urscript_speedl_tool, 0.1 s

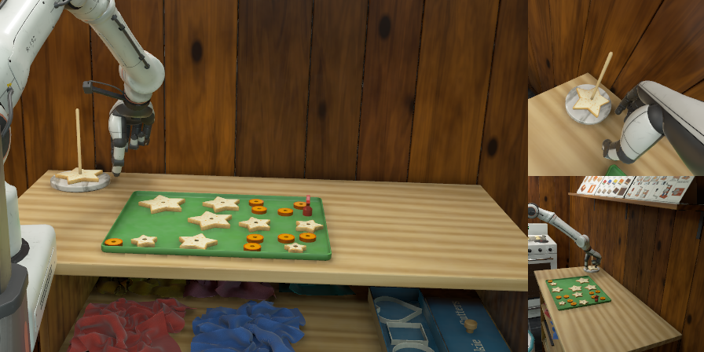R -352 503 1699, -14 99 -3, -23 0 97, 44, tips 22 22 174, 21 112 176, 8 62 106, -14 57 94, -30 56 85. Base. Camera 573, 1 29 96, 100 -3 0

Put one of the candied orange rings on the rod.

speedl(in_tool([-0.115, -0.215, -0.014, 0.12, 0.10, -0.35]), a=5)
rq_move(195)
set_thumb([0.012, 0.025, -0.049])
set_index([0.011, -0.038, -0.060])
set_middle([0.000, 0.000, 0.000])
set_ring([0.000, 0.000, 0.000])
set_little([0.000, 0.000, 0.000])
set_base([0.000, 0.000, 0.00])
